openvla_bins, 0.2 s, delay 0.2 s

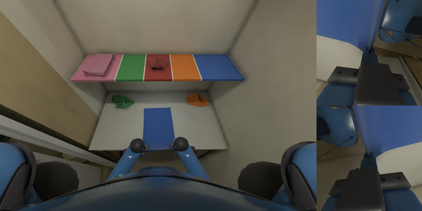R 117 305 748, 0 46 89, -4 -89 46, 5. L -107 313 742, 0 47 88, 4 88 -47, 5. Base. Head 0 54. Camera 1669, 0 -58 -81

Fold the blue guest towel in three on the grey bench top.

128 128 119 130 128 128 0 128 129 118 131 126 129 0 128 128 128 128 128
